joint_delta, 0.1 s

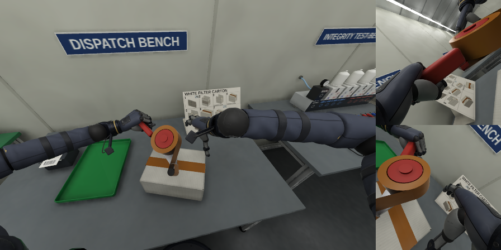R joints 95 31 -90 122 55 -67 66, 476 16 1039, 11 8 -99, 82 55 14, 96, tips 15 -32 111, 21 126 111, 4 126 112, -12 127 108, -29 120 89. L joints 70 74 -90 102 21 31 44, 559 227 1025, 55 -58 -59, -22 59 -78, 0, tips 36 -64 102, 20 -35 73, 5 -34 71, -9 -30 67, -20 -29 64. Torso joints 694. Base. Head 7 41. Camera 134 10 1413, 75 9 -66, 12 -99 0

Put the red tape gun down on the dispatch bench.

R517501512466547501463500t500500500i500500500m500500499r500500500l500501498 L478492532565564349484500t498489493i501490481m499491485r497488482l497490481 B500500500
